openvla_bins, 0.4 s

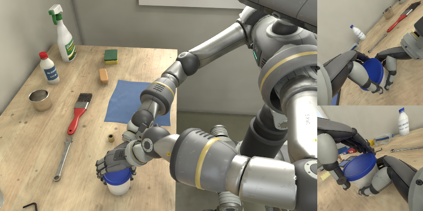R -122 220 710, 16 93 -34, -98 11 -14, 62, tips 13 1 105, 19 77 105, 4 76 105, -10 75 102, -23 73 92. L -117 185 682, -11 70 71, 99 16 0, 81, tips 12 7 104, 17 -88 105, 3 -86 106, -11 -83 102, -24 -82 88. Camera 696, 1 -71 -70

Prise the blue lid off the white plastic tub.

128 128 128 128 128 128 150 128 128 128 128 128 128 128 128 128 128 128 128 128 128 128 127 125 125 130 122 135 209 128 128 128 128 128 128 128 128 128 128 128 128 128 128 128
